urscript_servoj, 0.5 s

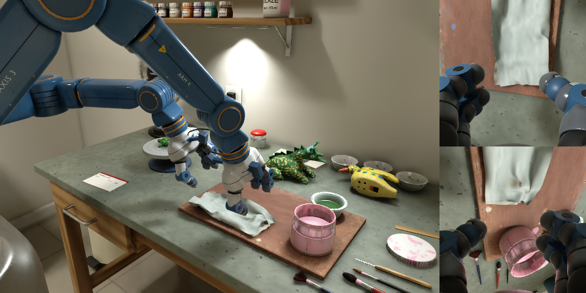R joints 0 29 -28 103 -2 20 -23, 523 -385 117, 37 -9 -92, 93 0 37, 52, tips 0 -38 116, 15 36 117, -15 37 117. L joints 0 85 71 74 -96 68 76, 548 -212 116, 27 -35 -90, -96 -8 -26, 53, tips 0 39 116, 15 -37 117, -15 -37 118. Torso joints 135. Camera -23 -741 491, 72 59 -37, 63 -78 -1
servoj([0.0062, 0.5116, -0.4815, 1.7935, -0.0318, 0.3549, -0.3960]) # right
rq_move(138) # right
set_thumb([0.000, -0.038, 0.116]) # right
set_index([0.015, 0.036, 0.117]) # right
set_middle([-0.015, 0.037, 0.117]) # right
servoj([-0.0063, 1.4900, 1.2450, 1.2861, -1.6682, 1.1856, 1.3305]) # left
rq_move(136) # left
set_thumb([0.000, 0.039, 0.116]) # left
set_index([0.015, -0.037, 0.117]) # left
set_middle([-0.015, -0.037, 0.118]) # left
set_torso([0.135])

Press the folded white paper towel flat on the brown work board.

servoj([0.0016, 0.5642, -0.4896, 1.7495, -0.0206, 0.3963, -0.3640]) # right
rq_move(182) # right
set_thumb([0.000, -0.026, 0.116]) # right
set_index([0.015, 0.025, 0.117]) # right
set_middle([-0.015, 0.025, 0.117]) # right
servoj([0.0124, 1.4964, 1.2218, 1.3275, -1.6971, 1.1540, 1.3434]) # left
rq_move(183) # left
set_thumb([0.000, 0.026, 0.116]) # left
set_index([0.015, -0.025, 0.117]) # left
set_middle([-0.015, -0.024, 0.118]) # left
